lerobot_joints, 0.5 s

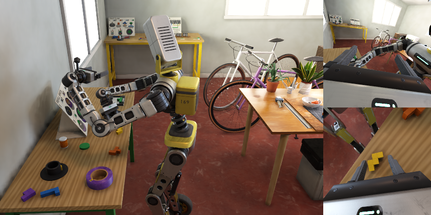R joints 59 18 -67 75 -88 100 -100, 395 -37 70, -51 26 -82, 45 89 0, 60. L joints 61 24 -21 89 -55 85 -43, 432 56 452, -26 -96 -7, -96 27 -2, 110. Torso joints 448. Base. Camera -242 1371 951, 20 -87 -45, -97 -23 0
{"right_j1.pos": 58.6, "right_j2.pos": 18.2, "right_j3.pos": -66.7, "right_j4.pos": 74.5, "right_j5.pos": -87.8, "right_j6.pos": 100.2, "right_j7.pos": -99.6, "right_grip.pos": 55, "left_j1.pos": 60.7, "left_j2.pos": 24.3, "left_j3.pos": -20.7, "left_j4.pos": 88.9, "left_j5.pos": -54.6, "left_j6.pos": 84.7, "left_j7.pos": -42.6, "left_grip.pos": 100, "t1.pos": 448.4, "forward.pos": 0.0, "left.pos": 0.0, "turn_left.pos": 0.0}

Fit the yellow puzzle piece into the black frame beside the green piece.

{"right_j1.pos": 56.7, "right_j2.pos": 18.1, "right_j3.pos": -67.7, "right_j4.pos": 76.1, "right_j5.pos": -88.9, "right_j6.pos": 98.4, "right_j7.pos": -99.1, "right_grip.pos": 55, "left_j1.pos": 60.7, "left_j2.pos": 24.3, "left_j3.pos": -20.7, "left_j4.pos": 88.9, "left_j5.pos": -54.6, "left_j6.pos": 84.7, "left_j7.pos": -42.6, "left_grip.pos": 100, "t1.pos": 448.4, "forward.pos": 0.0, "left.pos": -0.1, "turn_left.pos": 0.0}
